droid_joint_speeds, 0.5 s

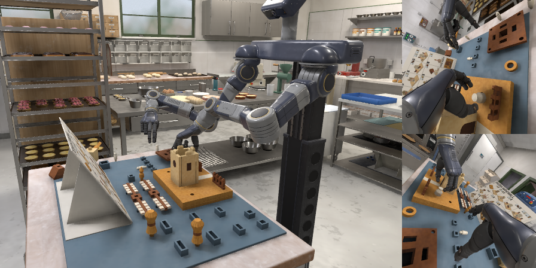R joints 28 39 8 68 53 -108 -82, 522 -295 1021, 13 28 -95, 40 86 31, 96, tips 15 -12 123, 23 106 124, 6 106 125, -10 40 66, -21 39 60. L joints 7 67 -93 94 32 -70 44, 452 -91 1001, 15 17 -97, -71 71 2, 42, tips 15 -18 125, 24 -74 125, 6 -76 126, -10 -40 58, -21 -39 53. Torso joints 706. Base. Camera 954 981 1448, -45 -85 -28, -88 47 1

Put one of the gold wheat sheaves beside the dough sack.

[0.00, 0.00, 0.00, 0.00, 0.00, 0.00, 0.00, 0.00, 0.000, 0.000, 0.000, 0.000, 0.000, 0.000, 0.000, 0.000, 0.000, 0.000, 0.000, 0.000, 0.000, 0.000, 0.000, 0.12, 0.41, 0.38, 0.15, 0.52, -0.28, -0.25, 0.54, 0.000, -0.001, -0.002, 0.000, 0.000, 0.000, 0.000, 0.000, 0.000, 0.000, -0.002, 0.008, 0.001, 0.000, 0.006, 0.000, 0.000, 0.000, 0.000]
